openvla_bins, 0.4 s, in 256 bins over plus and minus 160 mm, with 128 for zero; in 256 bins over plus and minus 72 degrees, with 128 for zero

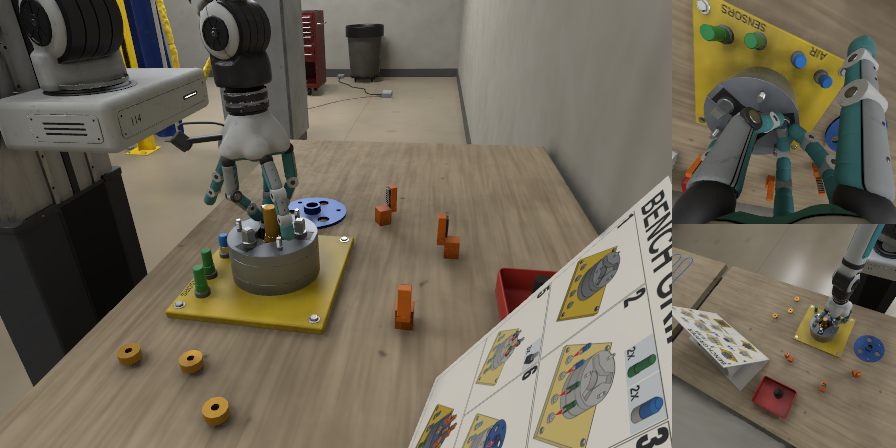R -109 -23 697, 8 89 44, 69 -37 62, 12, tips 0 -13 146, 100 -32 140, 7 11 146, -9 12 146, -89 -29 145. Base. Camera 392, -4 -89 -46

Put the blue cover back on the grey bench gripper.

128 128 128 128 128 128 40 128 123 128 136 125 121 131 131 128 126 131 128 113 123 118 128 128 128
